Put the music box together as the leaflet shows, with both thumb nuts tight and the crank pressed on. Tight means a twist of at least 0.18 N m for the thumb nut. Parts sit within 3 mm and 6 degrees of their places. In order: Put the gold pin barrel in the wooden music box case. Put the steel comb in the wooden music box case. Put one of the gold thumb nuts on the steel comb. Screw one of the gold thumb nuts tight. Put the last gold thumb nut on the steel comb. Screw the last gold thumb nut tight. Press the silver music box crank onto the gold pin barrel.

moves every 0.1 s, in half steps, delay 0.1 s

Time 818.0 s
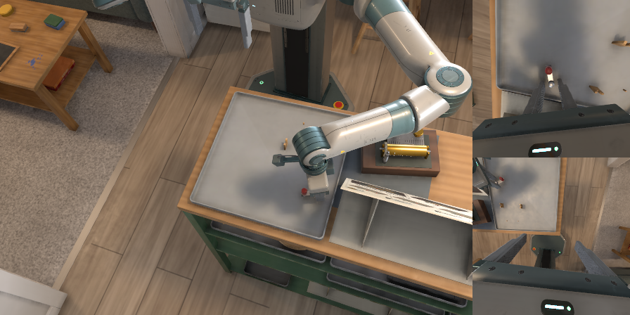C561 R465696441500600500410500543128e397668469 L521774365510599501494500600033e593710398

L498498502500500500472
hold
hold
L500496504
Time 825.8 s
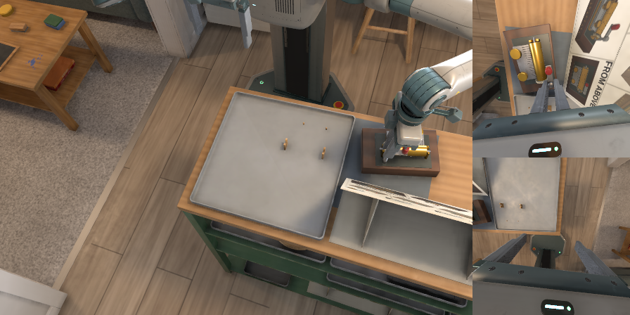C561 R465696441500600500410500543128e396667470 L566751381490599501488500401015e639704429

L500498504
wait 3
L498500502
L498502502
L498504502
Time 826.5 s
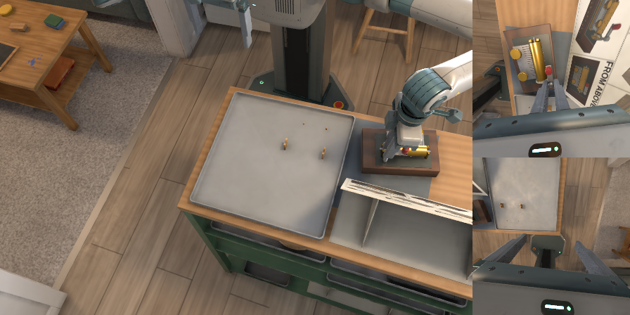C561 R465696441500600500410500543128e396667470 L566751381490599502488501401015e639704429

L500504504
L500504504
L500504504
L500506502
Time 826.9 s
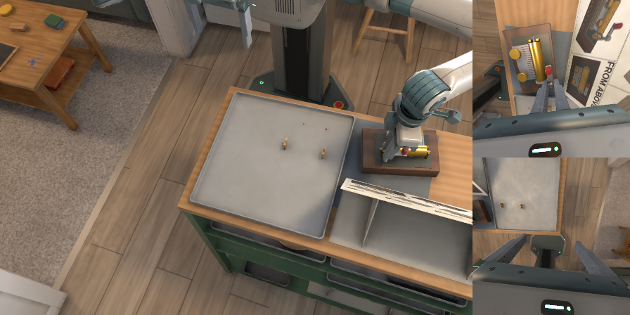C561 R465696441500600500410500543128e396667470 L566752381490599502488501401015e639705429

L498506504500500500500
L498508504
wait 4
L500510504
hold
L498512504
hold
